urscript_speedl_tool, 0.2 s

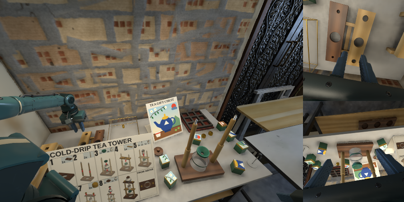R 336 423 111, -17 88 44, -93 0 -38, 98. L -424 519 485, 0 100 0, -98 0 -18, 28. Base. Head 27 33. Camera 676, 0 55 84, 100 0 0

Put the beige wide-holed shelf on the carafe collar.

speedl(in_tool([0.000, 0.000, 0.000, 0.00, 0.00, 0.00]), a=5) # right
rq_move(28) # right
speedl(in_tool([0.001, 0.003, 0.119, 0.00, 0.00, 0.00]), a=5) # left
rq_move(190) # left
set_base([0.000, 0.000, 0.00])
set_head([0.00, 0.00])
